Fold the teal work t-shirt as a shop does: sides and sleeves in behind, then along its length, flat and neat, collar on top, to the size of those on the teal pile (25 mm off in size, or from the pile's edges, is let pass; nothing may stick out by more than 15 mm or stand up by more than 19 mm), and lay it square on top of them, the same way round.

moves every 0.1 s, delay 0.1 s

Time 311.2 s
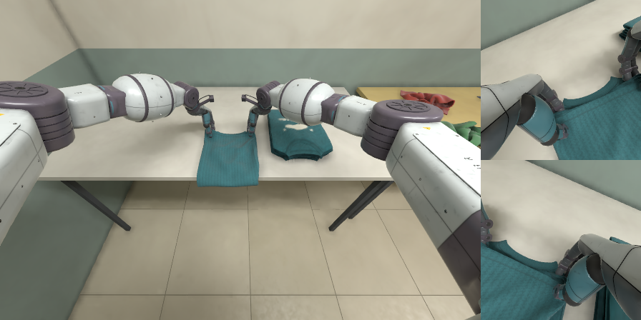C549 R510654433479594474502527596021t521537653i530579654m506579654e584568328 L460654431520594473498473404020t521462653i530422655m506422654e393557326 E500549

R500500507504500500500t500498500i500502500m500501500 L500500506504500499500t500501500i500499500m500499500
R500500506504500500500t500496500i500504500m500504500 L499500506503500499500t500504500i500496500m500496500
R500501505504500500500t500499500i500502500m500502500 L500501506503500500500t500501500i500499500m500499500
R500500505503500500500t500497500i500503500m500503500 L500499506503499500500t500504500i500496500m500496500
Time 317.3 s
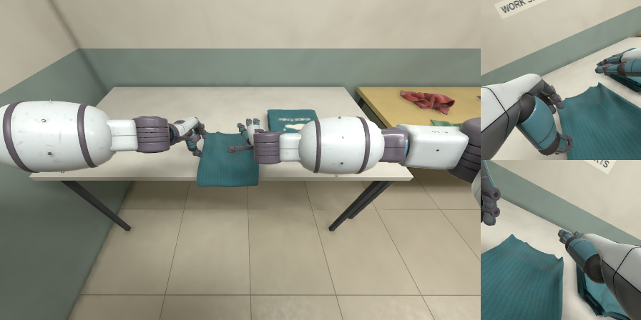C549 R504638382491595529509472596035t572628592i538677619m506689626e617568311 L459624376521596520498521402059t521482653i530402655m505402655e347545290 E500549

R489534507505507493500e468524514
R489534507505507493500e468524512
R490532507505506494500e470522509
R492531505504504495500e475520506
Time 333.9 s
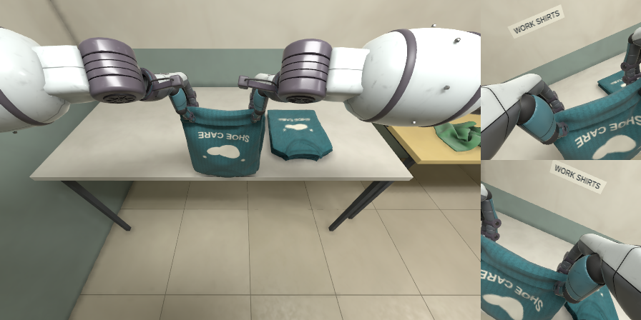C549 R507582368479596518502482598004t523544653i530569654m506568654e631537303 L460582369521596517498518402007t522458653i530430653m506430653e343527284 E500549

R500488501497500500500e498489501 L500488501497500500500
R500490501e498493501 L500490501498500500500
R500494500499500500500 L499493501e500493499
R500497500499500500500 L500497500
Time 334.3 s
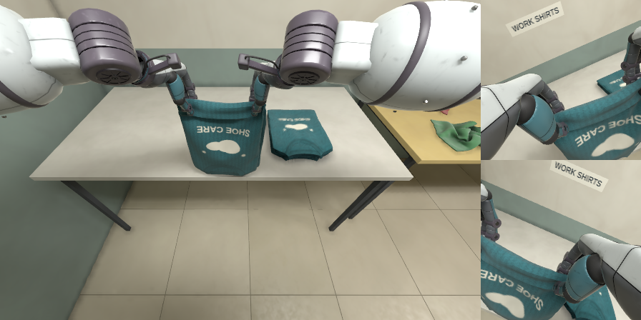C549 R507577368479597515502485599004t523544653i530569654m506568654e631533303 L460577369521597513498514401007t522458653i530430653m506430653e344524284 E500549

hold
hold
hold
hold
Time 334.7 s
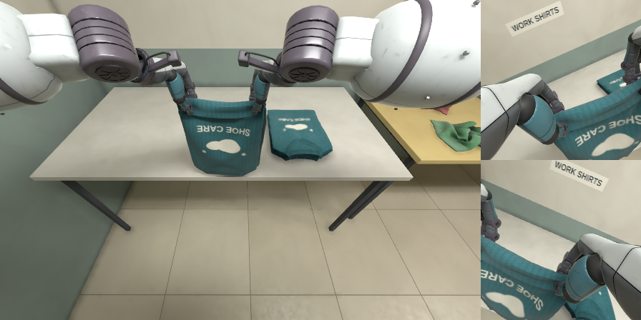C549 R507577368479597514502486599004t523544653i530569654m506568654e631533303 L460577369521597513498514401007t522458653i530430653m506430653e344524284 E500549

hold
hold
hold
hold
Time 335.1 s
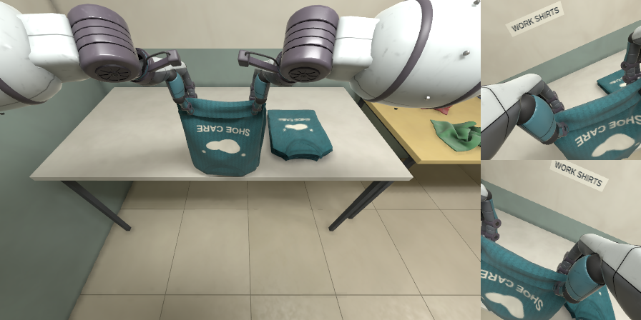C549 R507577368479597514502486599004t523544653i530569654m506568654e631533303 L460577369521597514498514401007t522458653i530430653m506430653e344524284 E500549

hold
hold
hold
hold
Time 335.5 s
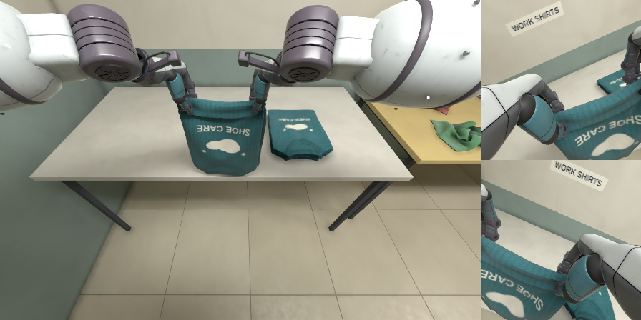C549 R507577368479597514502486599004t523544653i530569654m506568654e631533303 L460577369521597514498514401007t522458653i530430653m506430653e344524284 E500549

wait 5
B500497500
B500493500
B500489500
B500486500
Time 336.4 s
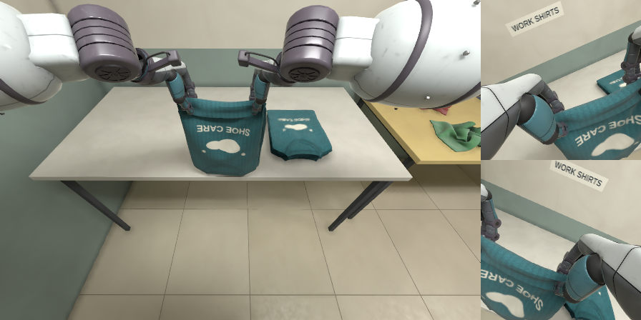C549 R507577368480597514502486599004t523544653i530569654m506568654e632533303 L460577369521597514498514401007t522458653i530430653m506430653e345524284 E500549

B500482500
B500479500
B500476500
B501473500
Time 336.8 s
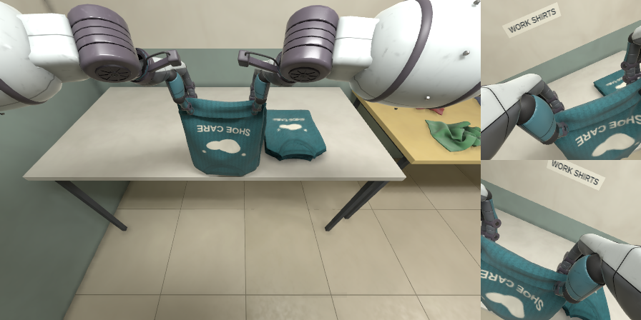C549 R507577368479597514502486599004t523544653i530569654m506568654e632533303 L460577369521597514498514401007t522458653i530430653m506430653e345524284 E500549

B501470500
B500468500
B500467500
B500465500
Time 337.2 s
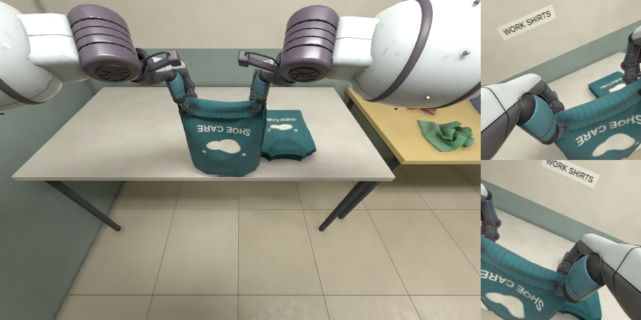C549 R507577368479597514502486599004t523544653i530569654m506568654e633533303 L460577369521597513498514401007t522458653i530430653m506430653e345524284 E500549

B500463501
B501462501
B501462500
B500462500
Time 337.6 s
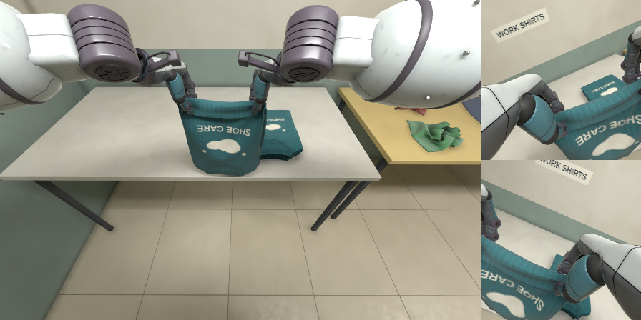C549 R507577368479597514502486599004t523544653i530569654m506568654e633533303 L460577369521597514498514401007t522458653i530430653m506430653e346524284 E500549

B500462500
B500462500
B500463500
B500465500
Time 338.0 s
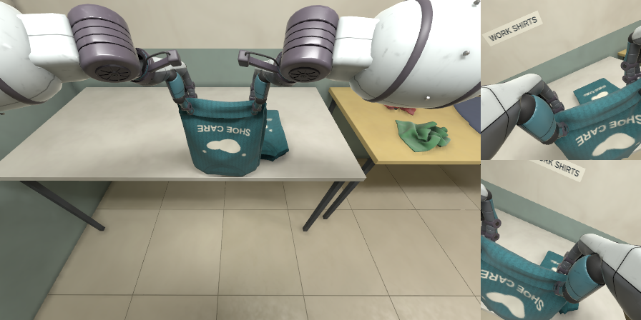C549 R507577368479597514502486599004t523544653i530569654m506568654e633533303 L460577369521597514498514401007t522458653i530430653m506430653e346524284 E500549

B501466500
B501468500
B500470500
B500473500
